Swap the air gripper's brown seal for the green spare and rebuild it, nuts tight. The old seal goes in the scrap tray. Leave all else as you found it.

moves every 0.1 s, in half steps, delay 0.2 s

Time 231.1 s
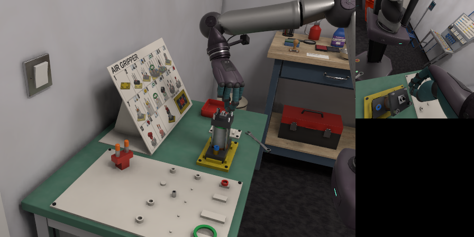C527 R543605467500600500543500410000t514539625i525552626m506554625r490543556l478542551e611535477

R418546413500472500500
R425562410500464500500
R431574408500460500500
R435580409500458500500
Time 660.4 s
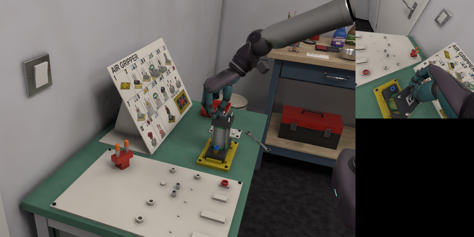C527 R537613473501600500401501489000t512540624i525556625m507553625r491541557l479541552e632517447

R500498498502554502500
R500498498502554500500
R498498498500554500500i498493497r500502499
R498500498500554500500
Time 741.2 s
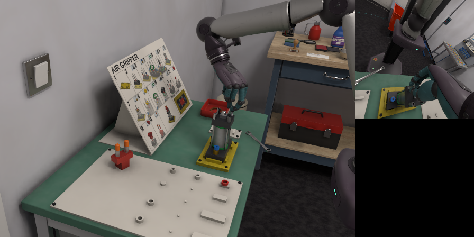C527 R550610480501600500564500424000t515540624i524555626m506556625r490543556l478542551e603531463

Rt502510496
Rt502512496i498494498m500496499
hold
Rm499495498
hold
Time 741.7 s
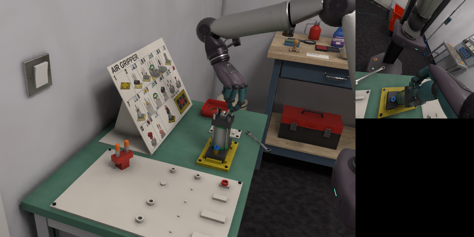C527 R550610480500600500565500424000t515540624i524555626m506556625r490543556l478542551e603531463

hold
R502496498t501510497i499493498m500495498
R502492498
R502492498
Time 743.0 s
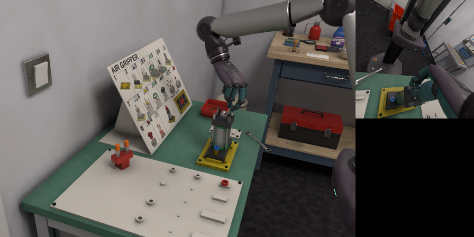C527 R550609480500600500565500424000t515540624i525555626m506555625r490543556l478542551e604531463

R502506500
R502504500
hold
hold
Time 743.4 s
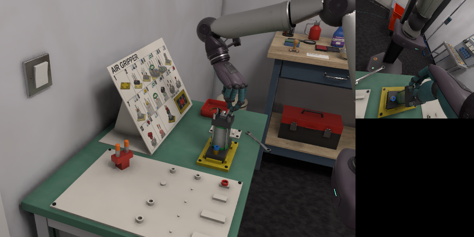C527 R549610480500600500565500424000t515540624i524555626m506555624r490543556l478542551e603531463

Rt502510497i498495498m500496499
Rt502511497
Ri498494498m500495498
Rt502511496
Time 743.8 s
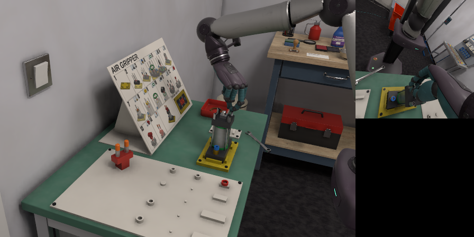C527 R549610480500600500565500424000t515540624i524555625m506555625r490543556l478542551e603531463

hold
hold
R502496500
R502490500
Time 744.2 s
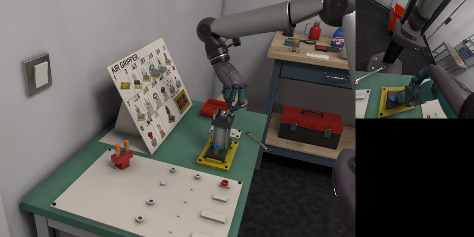C527 R549610480500600500565500424000t515540624i524555626m506555625r490543556l478542551e603531463

hold
Rt500507498i499495498m500497499
hold
hold
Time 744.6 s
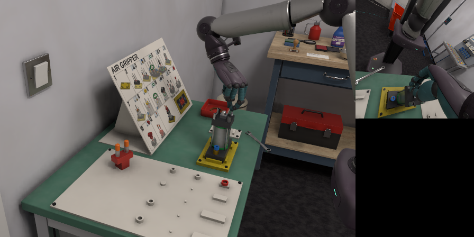C527 R549609480500600500564500424000t515540624i524555626m506555625r490543556l478542551e604531463

hold
R504500497500498500500
R507502495
R507506493
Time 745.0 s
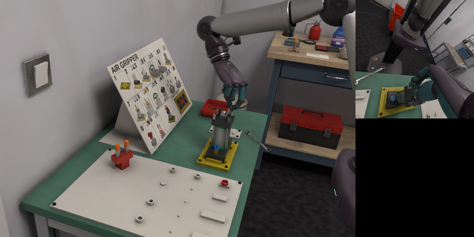C527 R550609480500600500565500424000t515540624i524555625m506555625r490543556l478542551e604531463

R507508495
R504506499
hold
hold
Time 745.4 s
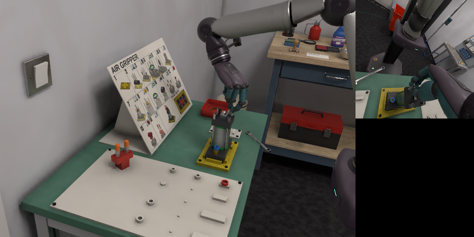C527 R550610480500600500565500424000t515540624i524555625m506555625r490543556l478542551e604530462

Rt502508498m500496498
hold
hold
hold
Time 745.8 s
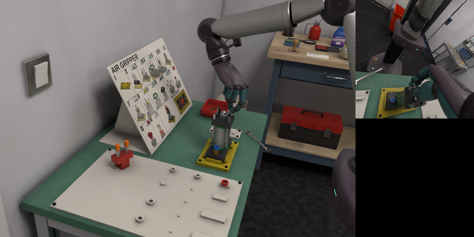C527 R550610480500600500565500424000t515540624i524555625m506555625r490543556l478542551e604530463

R502504500
R502508498
R502512498
R502512498
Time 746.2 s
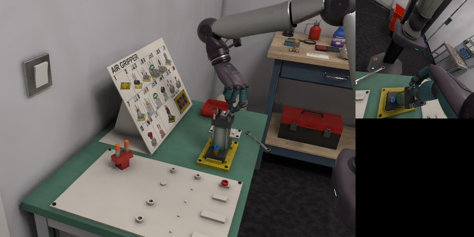C527 R550611480500600500565500424000t515540624i524555626m506555625r490543556l478542551e604530463

hold
R502504498500508500500
R504500499500546500500t502510496
R504498499500592500500t502512496
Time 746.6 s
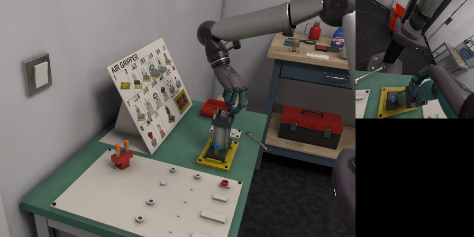C527 R550613480500600500565500424000t515539625i524554625m506555625r490543556l478542551e603531463

R504498499500626500500t502513495m500496498
R504498499500642500500
R504498499500648502500e569456452
R502498498498652502500
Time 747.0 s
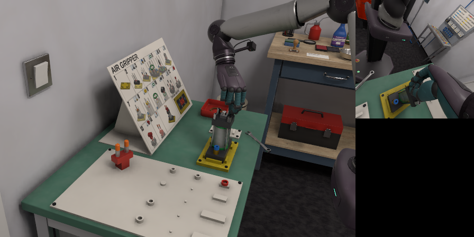C527 R550613480500600501514501401000t515539624i524554625m506555625r490543556l478542551e610527462

R502498498498652502500
R502498498498652502500
R502498498500644502500
R502500498500634502500
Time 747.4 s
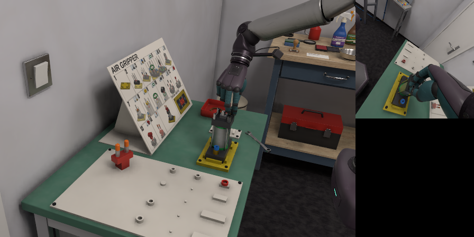C527 R550612480500600500437501422000t515539624i524554625m507555625r490543556l478542551e622520451

R502500498500618502500
R502498498500602502500
R500498500500586502500
R500498500502574502500
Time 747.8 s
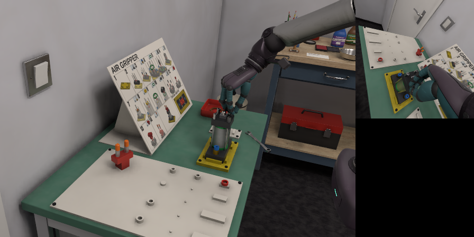C527 R551613479501600500402501478000t515540624i524554625m506555625r490543556l478542551e633516438

R500498500502564502500
R500498500502560500500
R500498500500558500500
R500498500500558500500t502511497
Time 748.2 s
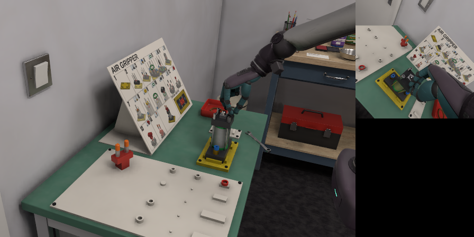C527 R551613479501600500401501517000t515540624i524555625m506555625r490543556l478542551e638515433

R498498500500556502500t501509497i499497499m500497499
R498498500502556502500
R498498500502556502500
R498498500502556502500t501510496i498496498
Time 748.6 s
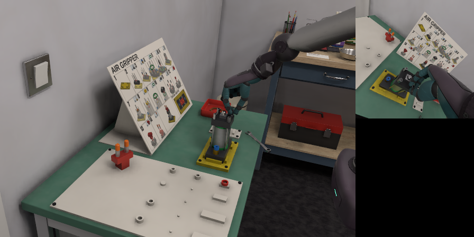C527 R551613479501600500411501546000t516540624i525555626m506555625r490543556l478542551e641515431

R498498502500556502500t502511496i498495499m499496498
R498498502500558502500t502512496m499495498
R499498504500560500500
R499498504502562500500i499495498
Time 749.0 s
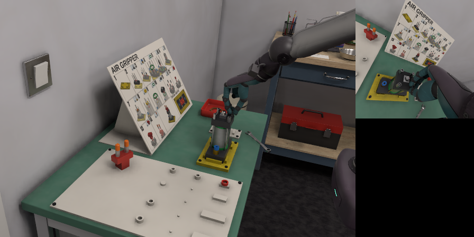C527 R551613479500600500429500570000t515540624i524555626m506555625r490543556l478542551e641515430

R499498504502566500500t502513495
R499498504502572500500
R499498504502586500500
R500500502500602500500
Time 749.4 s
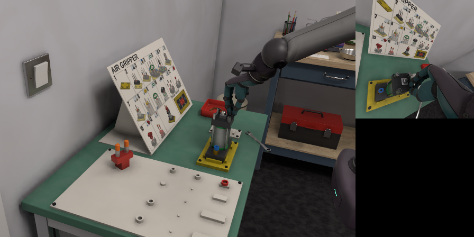C527 R550613479500600500457500590000t515540624i524554626m506554625r490543556l478542551e637515432

R502500502500620500500
R502500502500634500500
R502500502500644498500
R502500502500648498500
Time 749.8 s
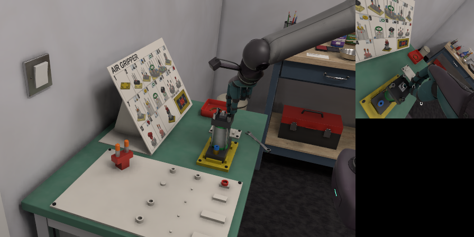C527 R550613479499600500516500599000t515540624i524554626m506554625r490543556l478542551e624517436

R504500502498650498500
R504498502498652498500
R504498502498652498500
R504498502498644498500t501510497i499497499m500497499
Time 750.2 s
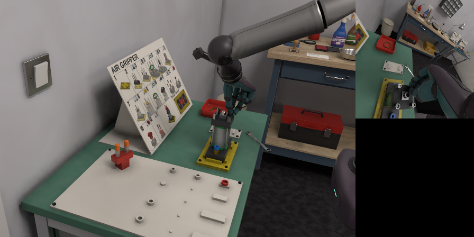C527 R550613479499600501583501556000t515540624i524554625m506554625r490543556l478542551e606523440

R504498501498606498500t500503499i500499500m500499500
Rt500499500i500501500m500501500
Rt500497500i500503500m500503500
Rt500496500i500506500m500505500
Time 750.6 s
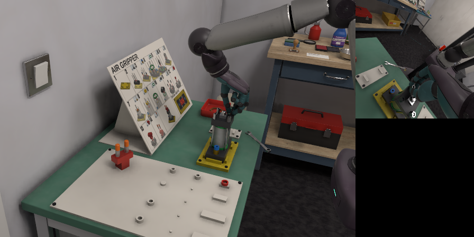C527 R550613479500600502600500496002t515538624i524554626m506555625r490543556l478542551e597529444

Rt501495500i500507500m500507500r500498503l501498503
Rt501495500m500504500r500499503l500499503
R502500500t500498500i500502500m501502500r500498507l500499504
Rr500500504l500499502
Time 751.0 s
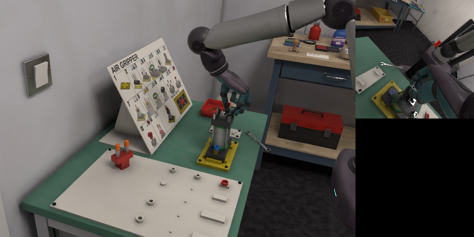C527 R550613479500600501600500492014t515533625i524561626m506561625r490542558l478541553e597529445

Rr500500504l501498504
Rr500500502
Rr500500502
Rr500500502l500500502
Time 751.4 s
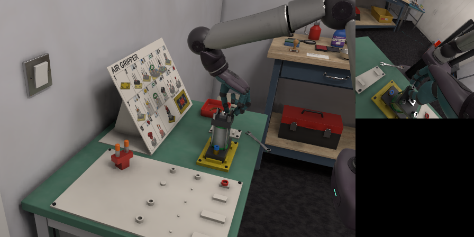C527 R550613479500600501600500492014t515532624i524562626m507561625r490541563l479539558e596529445

Rr500500502
Rr500499501
Rr500499501
hold
R504494501498490500500
R504484501498474502500e516490500
R504476499498442502500
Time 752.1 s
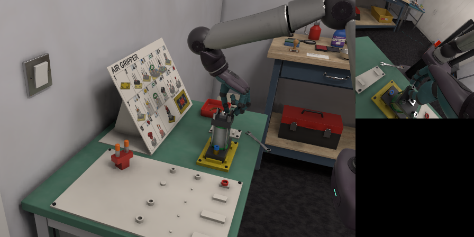C527 R550613479500600500600500493014t515532624i524562626m507561625r490540566l478539559e597529445

R504472499500404502500
R504476499500376500500
R504484499502358500500
R504490501502352500500
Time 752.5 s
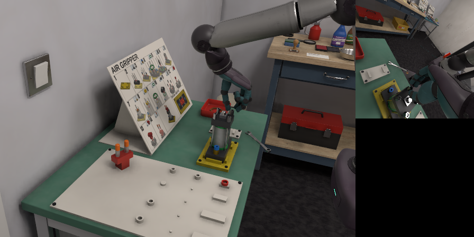C527 R550609479499600499594501535014t515533624i524562626m507561625r490540566l478539560e604524442

R504496501502348500500
R504496501502348500500
R504498499502348500500
R504498499502352500500
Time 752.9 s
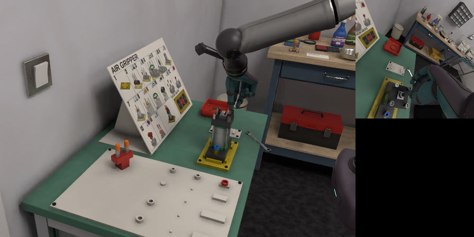C527 R550608479500600498538502592014t515533624i524561626m507561625r490540566l478539560e621518436

R504498499502360502500
R504498499502372502500
R504498501501392504500
R504498502503412504500
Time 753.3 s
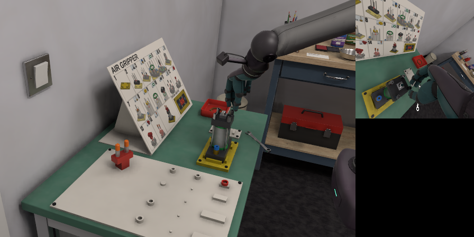C527 R551608479501600498462502593014t515533624i524561626m507561625r490540566l478539560e638515432

R503496504501424504500
R501496504501430504500
R501498504502432502500
R501498506502434502500
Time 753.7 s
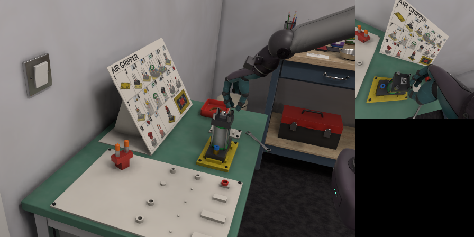C527 R551608478501600498425502566014t515533624i524561626m507561625r490540566l478539560e644515429

R501496506502436502500
R499496504502434502500
R500498502500426502500
R500498502499418504500
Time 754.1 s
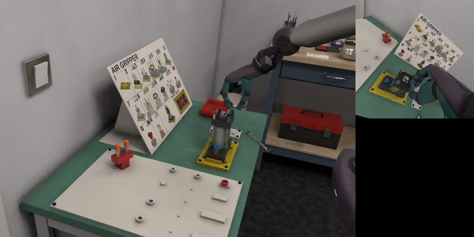C527 R551608479501600499406501535014t515533624i524561626m507561625r490540566l478539560e643515430

R498496502499406504500
R498496502499390504500
R498498502499372504500
R500498502499360504500
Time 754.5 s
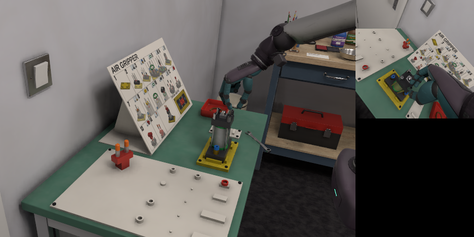C527 R551608479501600500401501487014t515533624i524561626m507561625r490540566l478539560e635515434

R500498502498352504500
R502500502498348502500
R502502500498346500500
R502510500498346500500
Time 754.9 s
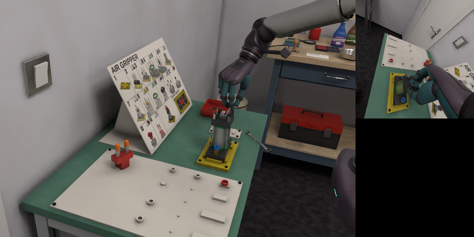C527 R550608479499600501439500421014t515533624i524561626m507561625r490540566l478539560e620519446

R502518500498352498500
R502524500500370498500
R502524500500396498500
R502518500500434498500
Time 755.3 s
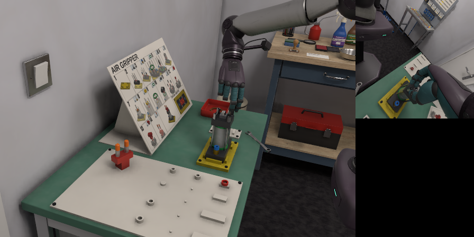C527 R550610479499600500515500401014t515533624i524561626m507561625r490540566l478539560e607526456

Rt500505500i500494500m500495500
R502504500500486500500
Rt500505500i499494500m500495500
R502498500500498500500t500501500i499493500m500495500
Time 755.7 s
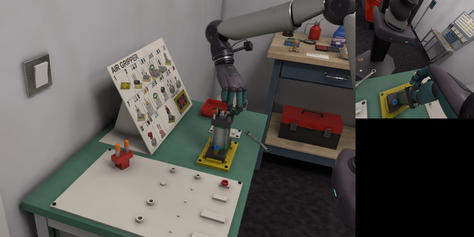C527 R550613479500600500542500409008t515535625i524558626m507558625r490540566l478539560e603529458

Rm500495500
Rt500503499i500498499m500499499
R502500500t501508498i499498498m499498498r500500499l500500499
Rt501513496i499497497m499497497r500500497l501500497
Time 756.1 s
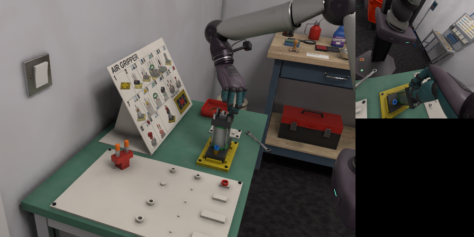C527 R550612479500600499543500410004t515535625i524553626m507555626r490540566l478539560e603529458

R502500500500514500500i499496498m499495498
R504498499500556500500t501509497i499496499m500497499r500500497
R504498499500600500500t501508498r500500497l501501497
R504498499500632500500t501509497
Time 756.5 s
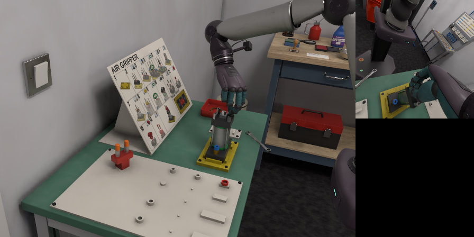C527 R550613480500600500535500406001t515538624i524553625m506554625r490540563l479539557e604529458

R504498499498646500500t502510496i499495498m500497498r500500497
R504498499498652500500t502512496m500496498r500500497l500500498
R504498499498654500500l500500498
R504498499500650500500r500501497l500500498
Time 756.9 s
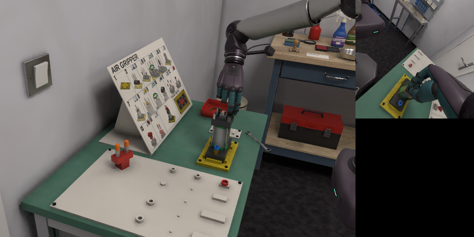C527 R550613480500600500462500407001t514538624i524553625m506554625r491540560l479540554e615522453

R504498499500642502500l500501498
R504502501500626500500i499497499
R502500500500610500500r499501499
R502500500500592502500
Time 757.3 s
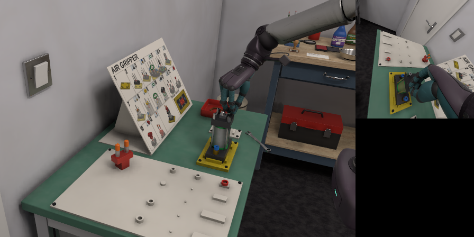C527 R551613479500600500408500460000t514538624i524552625m506555625r491541557l479541551e628517440

R502500500500578502500m499494497r499501499l500501500
R502500500500568502500
R502500500500562500500
R502500500500560500500t502509497m500495498r500501499
